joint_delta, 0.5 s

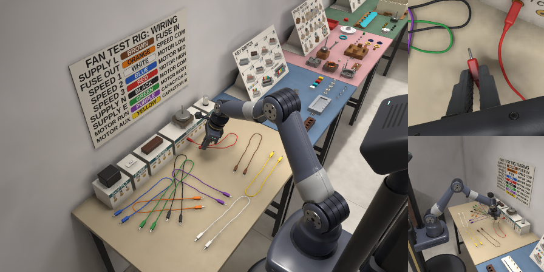R joints 17 49 70 24 51 -71, 635 -107 867, 29 24 -93, 64 -77 0, 11. Torso joints 448. Base. Camera -7 726 1906, 45 -58 -68, -79 -61 0

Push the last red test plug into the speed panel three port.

R430458539442433748489 B500500500
